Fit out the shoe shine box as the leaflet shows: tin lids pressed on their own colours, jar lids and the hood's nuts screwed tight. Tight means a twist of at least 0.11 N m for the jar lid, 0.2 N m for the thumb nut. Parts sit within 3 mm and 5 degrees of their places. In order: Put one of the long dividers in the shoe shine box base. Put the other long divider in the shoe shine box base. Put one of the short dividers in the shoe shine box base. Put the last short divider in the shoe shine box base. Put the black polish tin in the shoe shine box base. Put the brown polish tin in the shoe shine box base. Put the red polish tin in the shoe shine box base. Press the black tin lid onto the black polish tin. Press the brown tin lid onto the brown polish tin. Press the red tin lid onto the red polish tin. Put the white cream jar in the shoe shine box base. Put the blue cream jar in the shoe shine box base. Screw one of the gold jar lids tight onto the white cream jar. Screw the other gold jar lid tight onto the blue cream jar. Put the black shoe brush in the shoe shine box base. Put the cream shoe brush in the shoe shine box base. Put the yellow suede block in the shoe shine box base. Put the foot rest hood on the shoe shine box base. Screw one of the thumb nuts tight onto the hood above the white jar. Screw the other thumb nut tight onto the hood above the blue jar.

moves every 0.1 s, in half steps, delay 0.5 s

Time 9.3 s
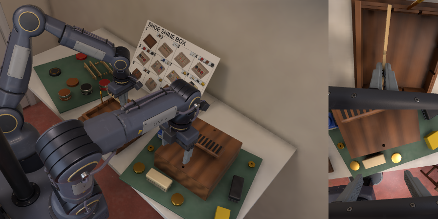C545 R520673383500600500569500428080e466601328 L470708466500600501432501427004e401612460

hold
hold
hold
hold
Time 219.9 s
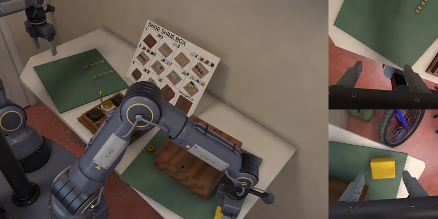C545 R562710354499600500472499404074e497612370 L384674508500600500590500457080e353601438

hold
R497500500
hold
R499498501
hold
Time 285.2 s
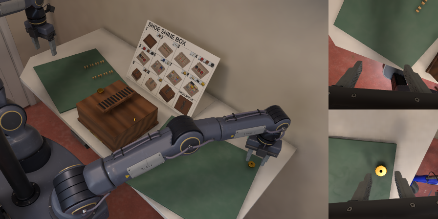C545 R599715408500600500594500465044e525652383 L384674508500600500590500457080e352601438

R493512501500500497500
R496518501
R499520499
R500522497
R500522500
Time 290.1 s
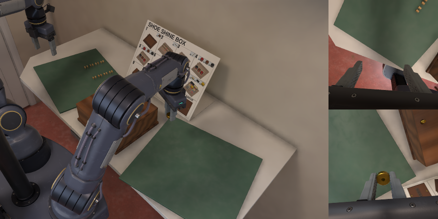C545 R515685432500600500444500583024e483603364 L384674508500600500590500457080e353601438

R447504512500454500500e534514506
R462508507500466500500e545520503
R472514505501476501500e538520508
R480520503501486501500e523514509
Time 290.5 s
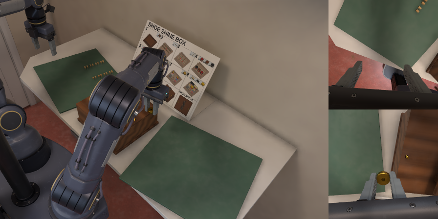C545 R498684437500600501411500545024e481603363 L384674508500600500590500457080e353601438

R493520498500494500500
R499514496
hold
hold
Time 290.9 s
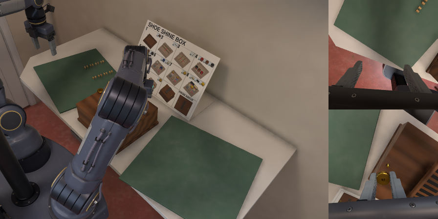C545 R485686440500600500400500509024e488606365 L384674508500600500590500457080e353601438

hold
hold
R501498499
R503498497
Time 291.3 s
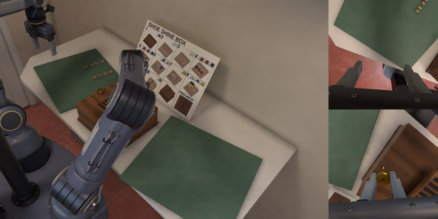C545 R483690441500600500400500504024e490607366 L384674508500600500590500457080e353601438

hold
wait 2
R499504501
R499510504
R500518503501500501500
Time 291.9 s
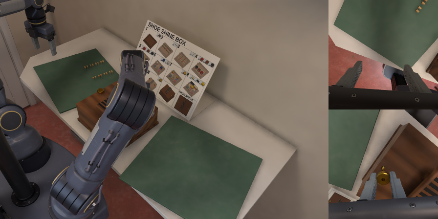C545 R484690441500600500400500505024e490607366 L384674508500600500590500457080e353601438

R497526500
R499526499
R499518499500500500500
R500512497
R501510499
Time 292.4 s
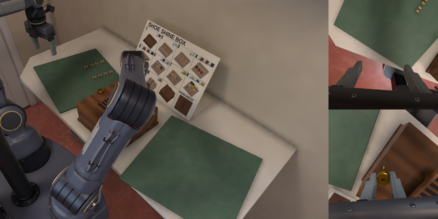C545 R484691441500600500400500505024e490607367 L384674508500600500590500457080e353601438

R501506499
R500504497
hold
hold
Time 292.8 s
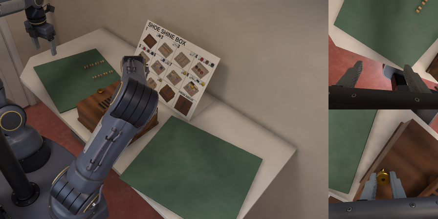C545 R484696442499600501400499504024e491608369 L384674508500600500590500457080e353601438

R500502497
R500500497
R502500493
R502500490
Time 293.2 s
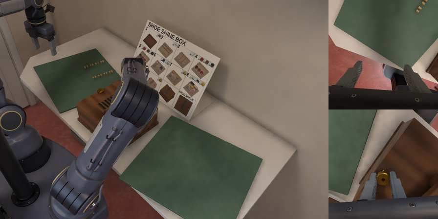C545 R484698442499600501400499504024e492609369 L384674508500600500590500457080e353601438

R500500492
R500500494
R500502497
R500504500
R500504500
R500502500
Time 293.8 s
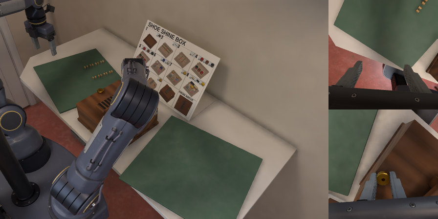C545 R484698441499600501400499504024e492608369 L384674508500600500590500457080e353601438

hold
hold
R499502499
R499504499500508500500
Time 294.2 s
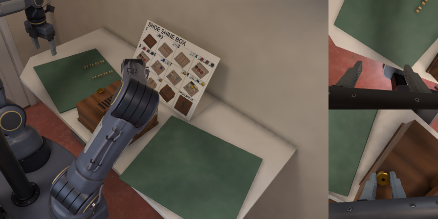C545 R484698441499600500400499504024e492609369 L384674508500600500590500457080e353601438

R500504497500548500500
R500500497500592500500
R500500497500612500500
R500500497500614500500
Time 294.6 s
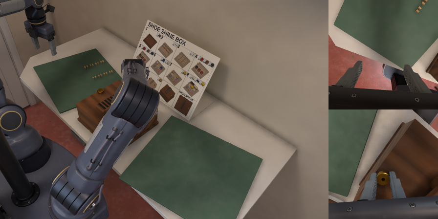C545 R484699441499600500400499505023e492609369 L384674508500600500590500457080e353601438

R500498497500616500500
R500498497500616500500
R500498497500612500500
R500498497500614500500
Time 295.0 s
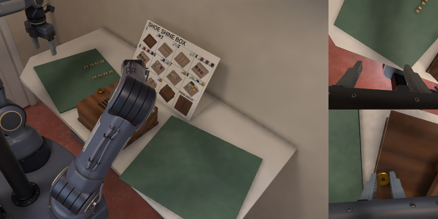C545 R484699441499600500413499549023e490608370 L384674508500600500590500457080e353601438

R500500497500616500500
R500500497500616500500
R499500499500614500500
R497500497500614500500e473492510
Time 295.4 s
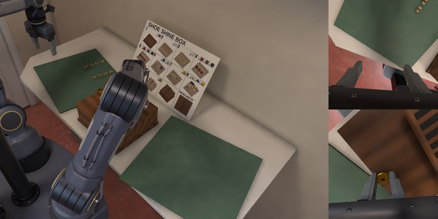C545 R484699441500600501481499598023e486606371 L384674508500600500590500457080e353601438

R497500497500616500500
R499498499499614501500
R499498499499616501500
R499498499500616500500
